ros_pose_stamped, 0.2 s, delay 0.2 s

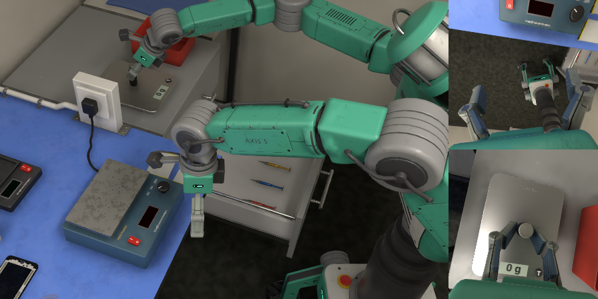R 726 -506 421, 46 -19 -87, -37 -93 1, 24. L 540 84 582, 0 0 -100, 0 -100 0, 116. Base. Camera 548 721 1450, -5 -67 -74, -100 2 5
right_pose: {position: {x: 0.7255, y: -0.5065, z: 0.4212}, orientation: {x: 0.949, y: -0.180, z: 0.254, w: 0.051}}
right_gripper: {position: 0.0237}
left_pose: {position: {x: 0.5398, y: 0.0837, z: 0.5824}, orientation: {x: -1.000, y: 0.000, z: 0.001, w: 0.001}}
left_gripper: {position: 0.1160}
base: {forward: 0.0000, left: 0.0000, turn_left: 0.000}

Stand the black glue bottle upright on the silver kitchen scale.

right_pose: {position: {x: 0.7254, y: -0.5056, z: 0.4179}, orientation: {x: 0.949, y: -0.179, z: 0.254, w: 0.051}}
right_gripper: {position: 0.0171}
left_pose: {position: {x: 0.5399, y: 0.0838, z: 0.5822}, orientation: {x: -1.000, y: 0.000, z: 0.001, w: 0.001}}
base: {forward: -0.0002, left: 0.0000, turn_left: 0.000}
